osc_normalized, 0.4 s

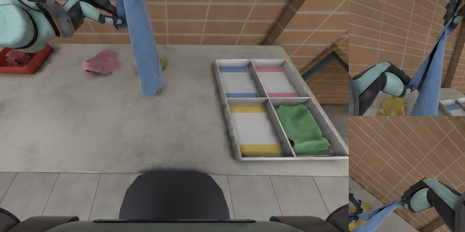R 546 85 447, 35 6 -94, 94 -8 34, 0, tips 12 38 102, 18 48 105, 4 46 104. L 561 145 289, 23 -86 -46, -96 -13 -23, 0, tips 14 -33 104, 17 -46 105, 3 -46 105. Base. Head 0 49. Camera 194 2 445, 46 0 -89, 0 -100 0

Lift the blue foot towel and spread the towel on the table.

[0.000, 0.000, 0.000, 0.000, 0.000, 0.000, 1.00, 0.000, 0.000, 0.000, 0.000, 0.000, 0.000, 0.000, 0.000, 0.000, 0.000, 0.000, 0.000, 0.000, 0.000, 0.000, 0.81, -0.002, 0.018, 0.005, 0.001, -0.018, 0.001, 0.000, -0.007, 0.003, 0.000, 0.000, 0.000, 0.000, 0.000]
